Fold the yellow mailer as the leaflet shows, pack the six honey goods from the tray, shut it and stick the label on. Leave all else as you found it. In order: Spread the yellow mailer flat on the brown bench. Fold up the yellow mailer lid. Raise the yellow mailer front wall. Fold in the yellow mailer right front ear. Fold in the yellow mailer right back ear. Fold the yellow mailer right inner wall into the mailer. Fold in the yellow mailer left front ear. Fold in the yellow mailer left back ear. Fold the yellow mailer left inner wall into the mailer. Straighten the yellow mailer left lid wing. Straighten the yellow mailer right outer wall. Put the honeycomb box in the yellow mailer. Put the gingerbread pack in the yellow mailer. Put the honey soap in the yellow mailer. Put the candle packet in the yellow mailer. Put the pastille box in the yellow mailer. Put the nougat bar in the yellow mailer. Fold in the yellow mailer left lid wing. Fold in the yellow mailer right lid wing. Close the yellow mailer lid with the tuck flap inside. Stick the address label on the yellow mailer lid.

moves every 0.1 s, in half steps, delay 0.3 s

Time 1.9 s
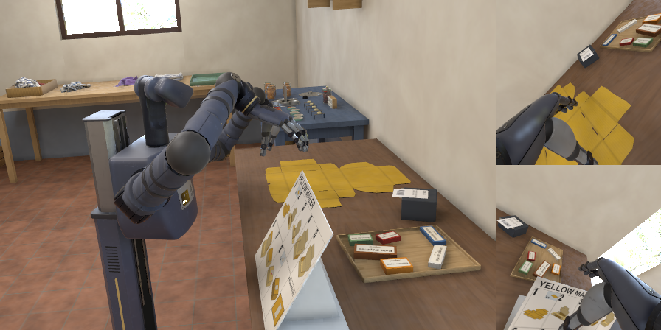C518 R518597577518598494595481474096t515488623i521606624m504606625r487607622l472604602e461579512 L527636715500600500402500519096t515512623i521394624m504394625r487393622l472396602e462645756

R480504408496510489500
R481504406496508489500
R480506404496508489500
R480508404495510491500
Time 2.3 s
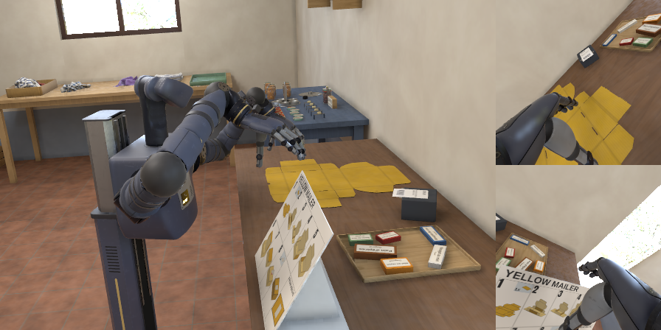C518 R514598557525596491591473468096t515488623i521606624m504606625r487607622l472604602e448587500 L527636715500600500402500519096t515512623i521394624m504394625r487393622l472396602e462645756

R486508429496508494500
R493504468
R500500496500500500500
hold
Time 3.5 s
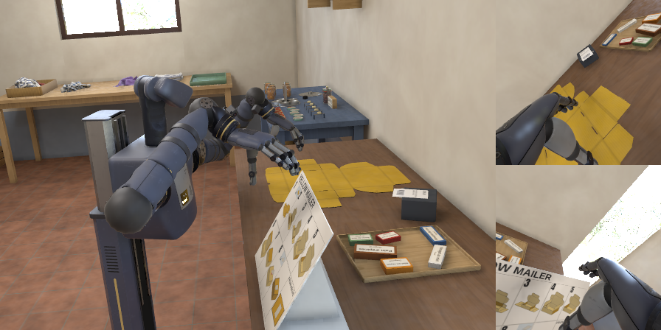C518 R508600537531594487587466463096t515488623i521606624m504606625r487607622l472604602e431598492 L525636716499600500402499519096t515512623i521394624m504394625r487393622l472396602e459645757

B446500500
B440500500
B436500499
B434500499
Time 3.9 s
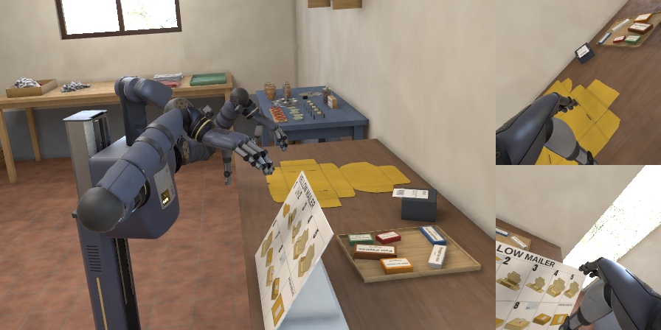C518 R489600541531594487587466463096t515488623i521606624m504606625r487607622l472604602e413598495 L506636720500600500402500519096t515512623i521394624m504394625r487393622l472396602e440645760

B433500500
B434500500
B436500500
B441500500
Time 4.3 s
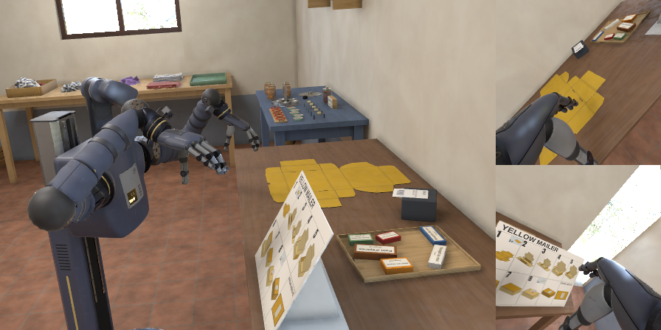C518 R461600546531594487587466463096t515488623i521606624m504606625r487607622l472604602e385598501 L478636725500600500402500519096t515512623i521394624m504394625r487393622l472396602e412645766

B448500500
B456500500
B465500500
B474500500
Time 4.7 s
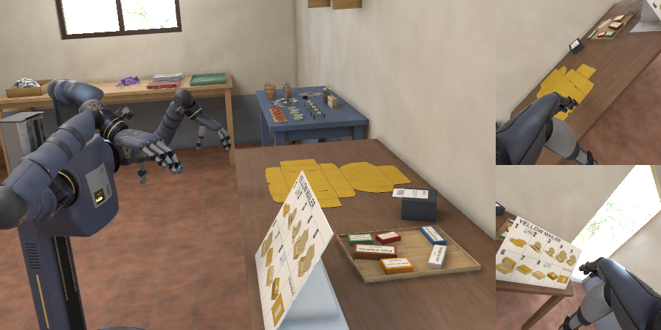C518 R435599551532594487587466463096t515488623i521606624m504606625r487607622l472604602e360598505 L452635730500600500402500519096t515512623i521394624m504394625r487393622l472396602e387645771

B485500499
hold
hold
hold
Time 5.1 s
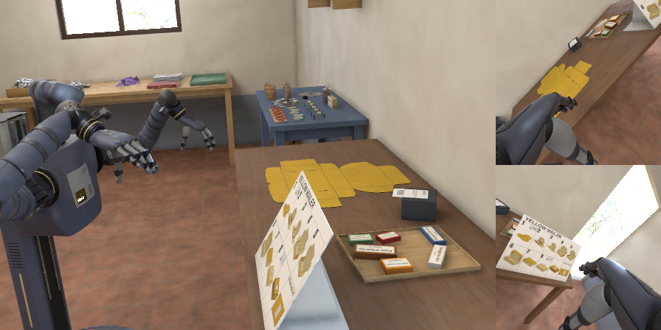C518 R423599554532594487586466463096t515488623i521606624m504606625r487607622l472604602e348598508 L440635732500600500402500519096t515512623i521394624m504394625r487393622l472396602e376645773

hold
hold
B500500501
B500500506
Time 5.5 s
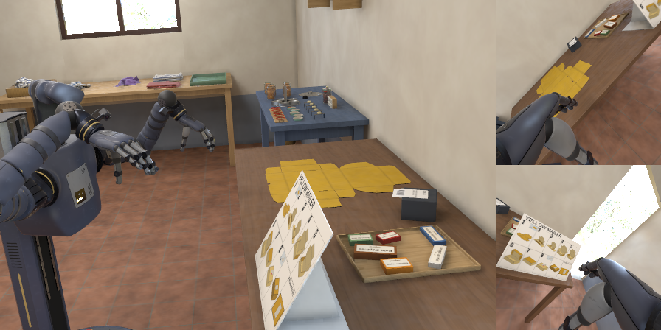C518 R424600553531594487587466463096t515488623i521606624m504606625r487607622l472604602e348598508 L441636732500600500402500519096t515512623i521394624m504394625r487393622l472396602e376645773

B500500515
B500500525
B500500534
R501500503 L499500502 B500500542
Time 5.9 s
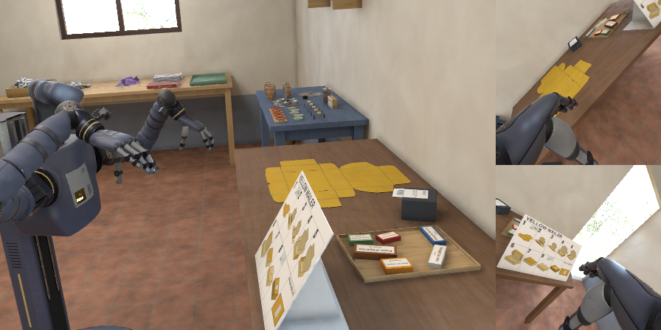C518 R426600555531594487587466465096t515488623i521606624m504606625r487607622l472604602e350598508 L439636734500600500402500517096t515512623i521394624m504394625r487393622l472396602e373645774

L499500502 B500500550
B500500557
B500500563
L497500501 B500500568
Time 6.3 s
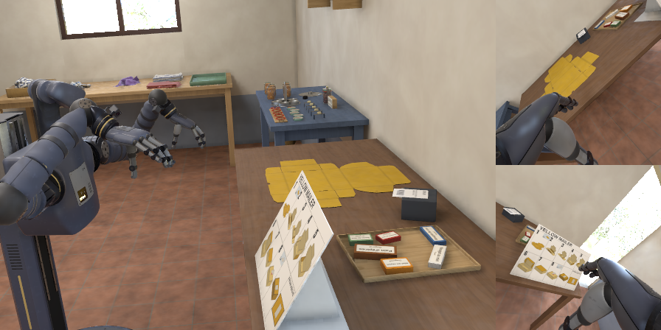C518 R436600568533594491591466476096t515488623i521606624m504606625r487607622l472604602e367598512 L428636747500600500400500505096t515512623i521394624m504394625r487393622l472396602e357645778

R501500503 B500500573
B500500577
L499500502 B500500579
B500500581
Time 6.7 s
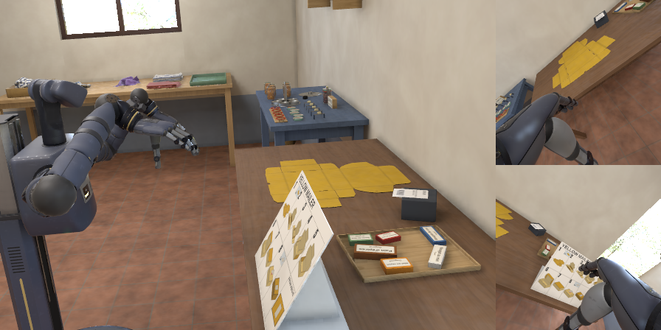C518 R450600595534594499594466497096t515488623i521606624m504606625r487607622l472604602e393598523 L401636767500600500402500482096t515512623i521394624m504394625r487393622l472396602e330645781

B500500583
B500500583
B500500581
B500500578
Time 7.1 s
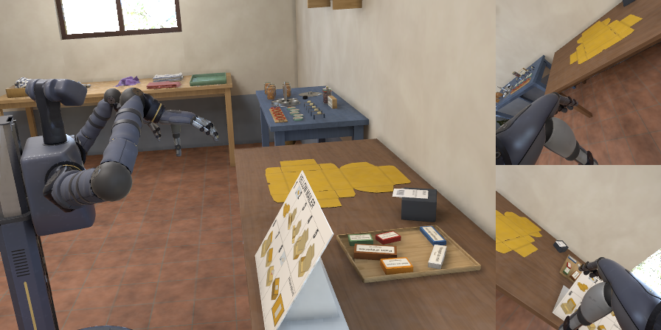C518 R458600623533594506592466517096t515488623i521606624m504606625r487607622l472604602e420598542 L373636780500600500408500462096t515512623i521394624m504394625r487393622l472396602e296646778

B500500575
B500500572
B500500567
B500500560
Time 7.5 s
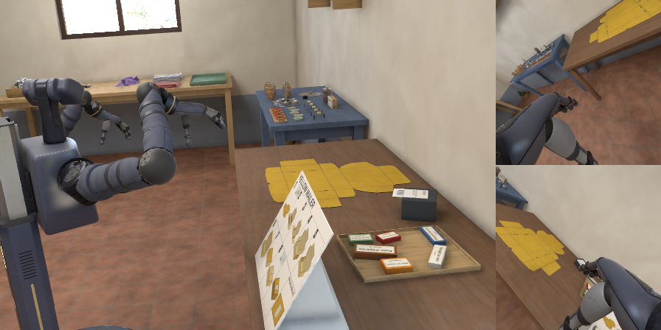C518 R459600654531594514586466539096t515488623i521606624m504606625r487607622l472604602e441598567 L339636787500600500419500441096t515512623i521394624m504394625r487393622l472396602e266646767

R501500498 B500500553
L503500499 B500500546
B500500538
R501500498 B500500530
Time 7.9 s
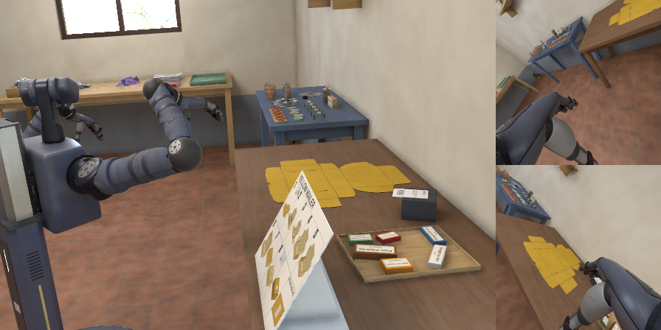C518 R454600680528594520576466555096t515488623i521606624m504606625r487607622l472604602e454598589 L310636787500600500433500426096t515512623i521394624m504394625r487393622l472396602e244646753

B500500521
L503498499 B500500512
R502500496 B501500504
B506500500
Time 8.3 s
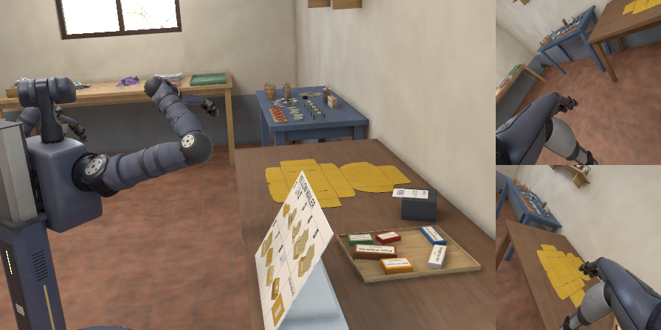C518 R451600690526594522572466561096t515488623i521606624m504606625r487607622l472604602e458598602 L299636785500600500439500421096t515512623i521394624m504394625r487393622l472396602e234645745

B513500499
L503502504 B522500499
B530500500
B537500500
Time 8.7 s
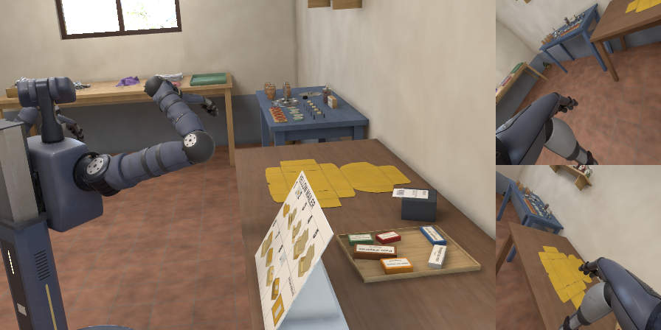C518 R452599692526594522571466561096t515488623i521606624m504606625r487607622l472604602e460599604 L300635786500600500440500420096t515512623i521394624m504394625r487393622l472396602e235645746

R501500503 B544500500
B550500500
B556500500
B561500499
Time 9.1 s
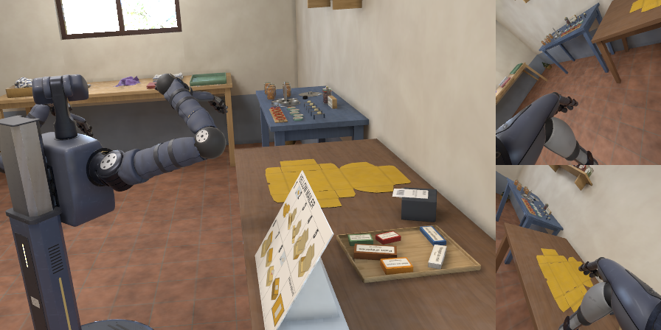C518 R462599705526594522571466561096t515488623i521606624m504606625r487607622l472604602e470599617 L310635799500600500439500420096t515512623i521394624m504394625r487393622l472396602e244645759

B565500499
B567500500
B569500500
B571500500
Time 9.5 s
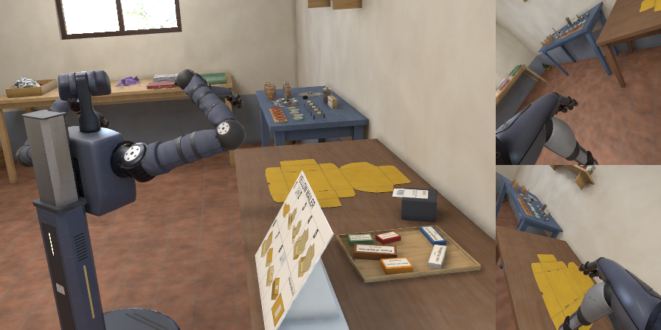C518 R478599725526594522571466561096t515488623i521606624m504606625r487607622l472604602e485598637 L325636820500600500439500420096t515512623i521394624m504394625r487393622l472396602e260645779

B572500500
B571500500
B570500499
B567500499
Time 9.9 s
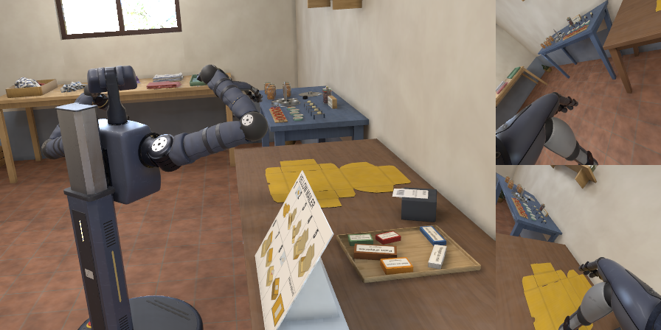C518 R499600753526594522571466561096t515488623i521606624m504606625r487607622l472604602e504598661 L346636847500600500439500420096t515512623i521394624m504394625r487393622l472396602e278645804

B563500500
B559500500
B554500500
B549500500
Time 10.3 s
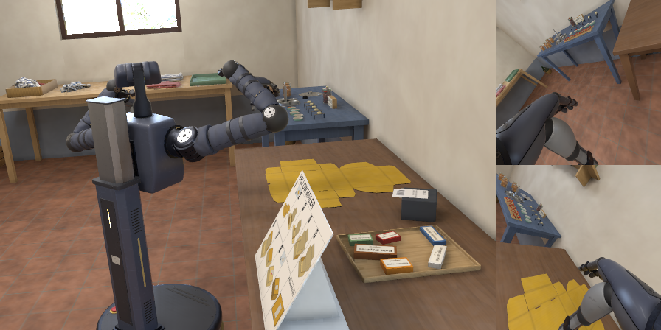C518 R516600775526594522571466561096t515488623i521606624m504606625r487607622l472604602e521598684 L364636870500600500439500421096t515512623i521394624m504394625r487393622l472396602e296645827

B542500500
B535500500
B527500500
B520500500
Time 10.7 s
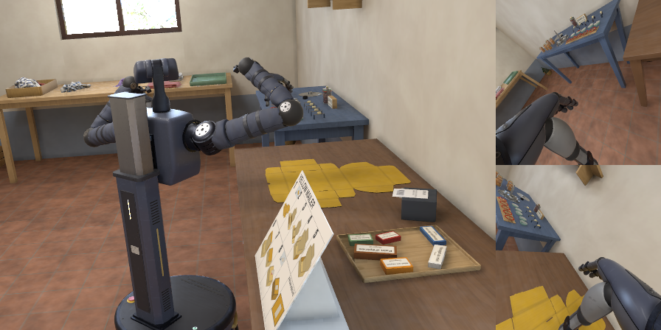C518 R527600790526594522571466561096t515488623i521606624m504606625r487607622l472604602e534598701 L375636885500600500439500421096t515512623i521394624m504394625r487393622l472396602e309645844

B512500500
B504500499
B500500493
B499500482
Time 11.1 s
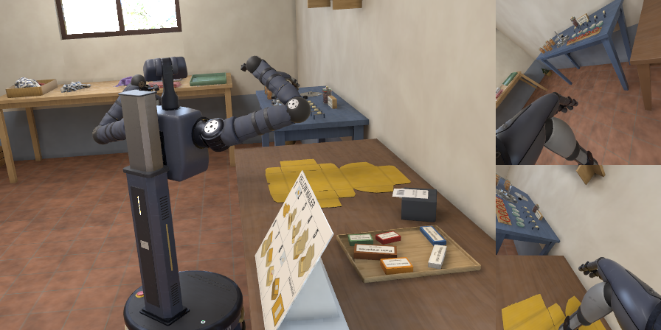C518 R533600797526594522571466561096t515488623i521606624m504606625r487607622l472604602e540598709 L381636892500600500439500421096t515512623i521394624m504394625r487393622l472396602e315645851

B500500471
R504502500 L504500500 B500500460
R504502497 L504500500 B500500451
B500500442
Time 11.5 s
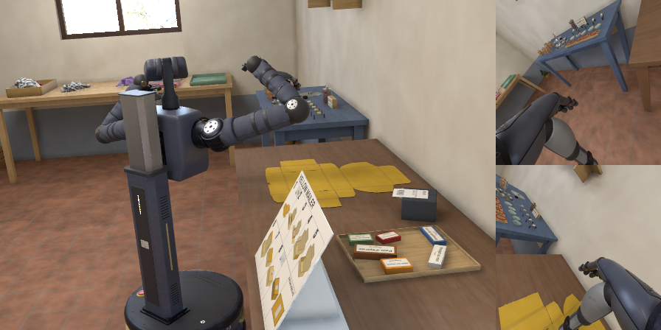C518 R534599791527594521574466558096t515488623i521606624m504606625r487607622l472604602e538598703 L387636893500600500436500424096t515512623i521394624m504394625r487393622l472396602e320645856

B500500436
L502500501 B500500430
B500500425
B500500421
